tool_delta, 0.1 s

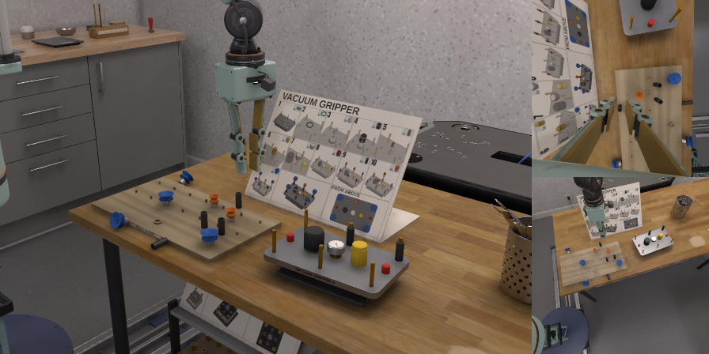R -42 505 1354, 2 100 -1, -80 1 -60, 26. Base. Camera 650, 0 37 93, 100 0 0

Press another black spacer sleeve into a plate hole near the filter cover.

R468503521499498500500 B500500500
